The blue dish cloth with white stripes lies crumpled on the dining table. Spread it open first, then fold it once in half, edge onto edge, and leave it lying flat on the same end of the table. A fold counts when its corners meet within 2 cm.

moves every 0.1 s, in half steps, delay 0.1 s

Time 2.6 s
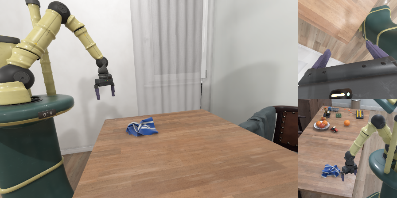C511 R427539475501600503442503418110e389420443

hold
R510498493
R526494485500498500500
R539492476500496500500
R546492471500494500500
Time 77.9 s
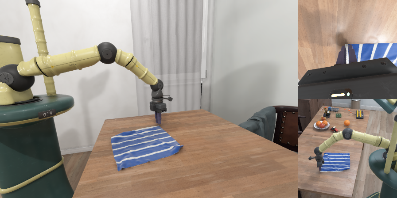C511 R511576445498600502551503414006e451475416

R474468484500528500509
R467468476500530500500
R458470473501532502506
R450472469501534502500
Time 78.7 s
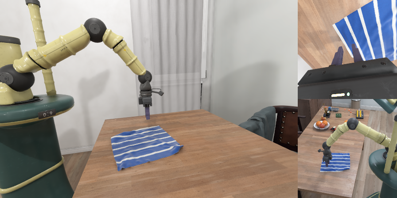C511 R494564434500600504507504400028e442450413

R445492469501536502504
R452496472501536502500
R458498473500536500504
R461502478500534500500
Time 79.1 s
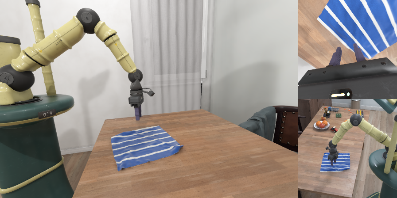C511 R484562428500600504484504401038e436442412

R461502478498534501504
R464504479498532501500
R466506482500530500503
R469508483500530500500
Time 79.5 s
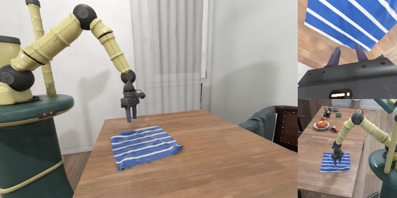C511 R475562423501600503459503409046e433438413

R470510484501530502503
R471510486501528502500
R475510485500526500500
R479512487500522500500
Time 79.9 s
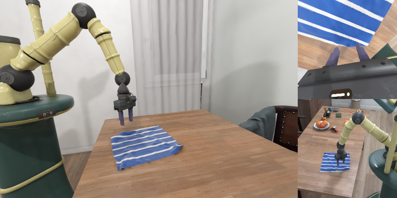C511 R468565419501600503439503421052e432437413

R482512491500518500500
R489508495500512500500
R496502498500504500505
hold
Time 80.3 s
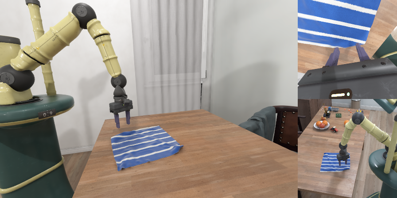C511 R464567417502600503427503432052e432437413

hold
R500500500500500500497
hold
hold
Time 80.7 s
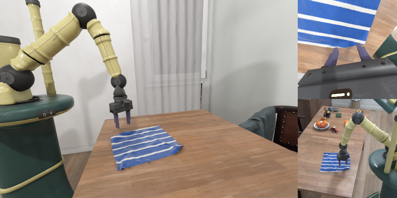C511 R464567417502600503427504432054e433437413

R501512497
R501526494
R503536491
R504538488
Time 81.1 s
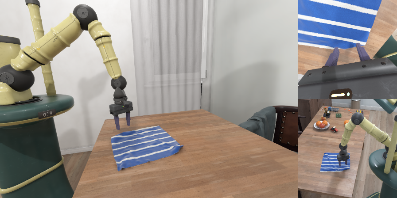C511 R464570416502600503427504432054e434440413

R503534491
R503528493
R501516494
R501506497
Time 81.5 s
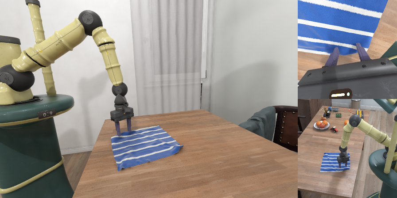C511 R465578414502600503427503432054e439446411

hold
hold
hold
R500504500
R502508499
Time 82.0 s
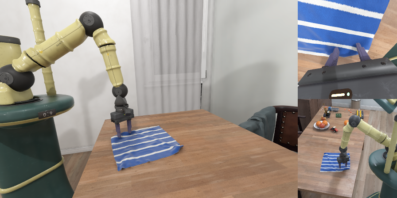C511 R465578414502600503427504432054e440446411

R502510499
R500510500
R500512500
R500512500
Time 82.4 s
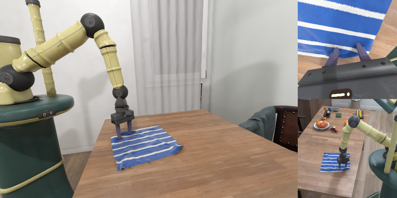C511 R465581413502600503427503432054e441448411

R500510500
R500510500
R500500500
hold
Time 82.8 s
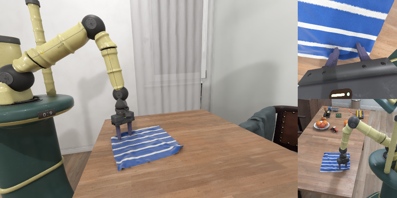C511 R465582413502600503427503432054e442450411

R500500500
hold
hold
hold
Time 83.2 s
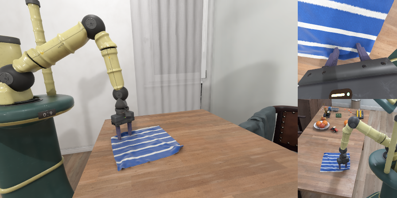C511 R465582413502600503427503432054e442449411

hold
R500502500
R500504500500500500493
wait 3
R501504502500500500493
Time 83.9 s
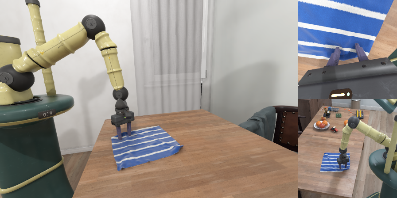C511 R465582413501600503427503432047e442450411

hold
hold
hold
R500504500501500497493
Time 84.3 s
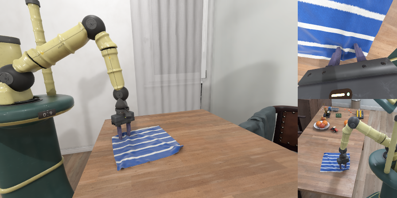C511 R465582413501600502427502432040e442450411

hold
hold
hold
R501504502500500500493
hold
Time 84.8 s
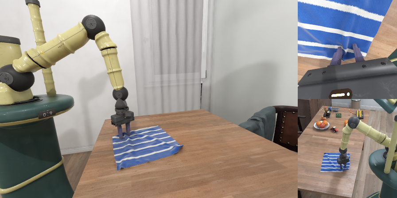C511 R465582413502600502427503432033e442450411

hold
hold
R503504501502500499493
hold
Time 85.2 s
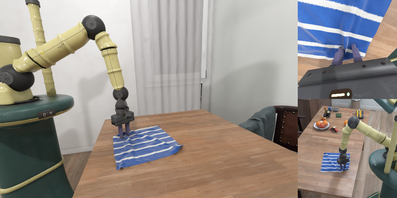C511 R465582413501600502427502432027e442450412

hold
hold
R502504499501500497493
hold
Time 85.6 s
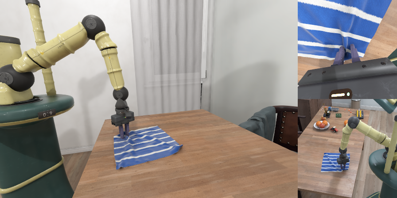C511 R465582413501600503427503432020e442450411

hold
R501504502500500500500
R500504500500500500495
hold
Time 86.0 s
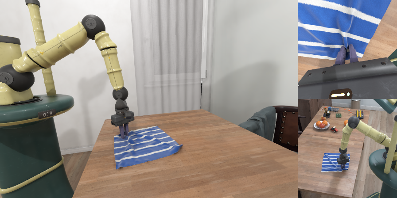C511 R465582413502600503427503432013e442450411

hold
hold
R501506502500500500495
hold
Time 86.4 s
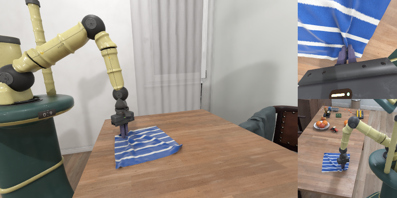C511 R465582413501600503427503432003e442450411

R501504502
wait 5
R502490499
R502474499
R500462500
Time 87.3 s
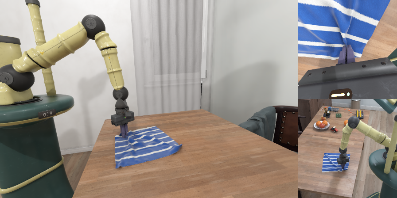C511 R465581413501600503427503432003e441449411

R497456499
R499454498
R501454497
R502458499
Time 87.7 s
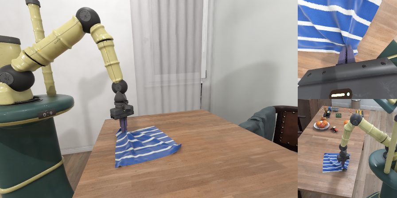C511 R465572413502600503427503432003e436442411

R500466500
R498480501
hold
hold
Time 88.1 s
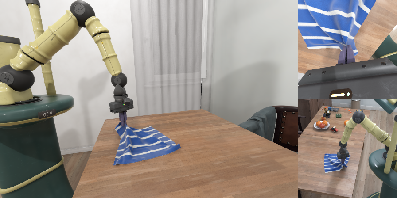C511 R465565413502600503427503432003e432436410

hold
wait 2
R500500500505500504500
R500500500511500509500
R499500498516500516500
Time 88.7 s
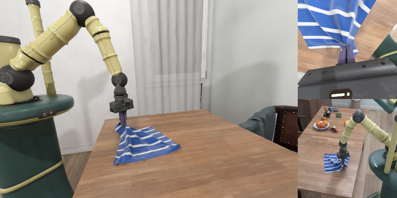C511 R465565413500600505427503432003e432436409

R500500500517500518500
R498500501520500518500
R497500502520500518500
R498502501521500520500
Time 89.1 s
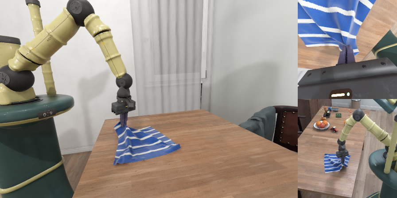C511 R465566413489598517427503432003e436439397

R498502501522500521500
R498502501523500520500
R498500501523500520500
R498500501522500521500
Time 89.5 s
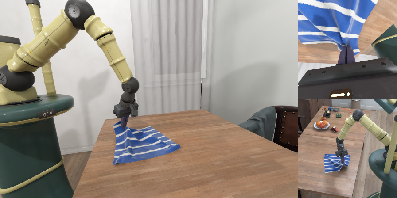C511 R465566413473590534426504433003e440446386

R498502501522500521500
R497502502521500520500
R497502502520500518500
R497502502518500519500
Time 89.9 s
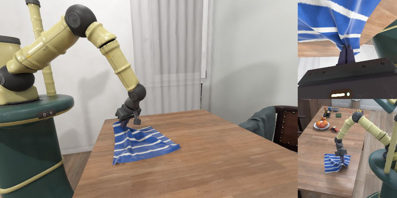C511 R464567413460578548426503433003e444455377

R498502501517500518500
R500502500516500516500
R498500501513500513500
R498500501507500507500
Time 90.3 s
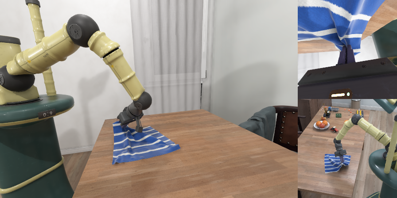C511 R464568413451566557425502433003e447464372

hold
hold
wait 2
R495504503
R490510507
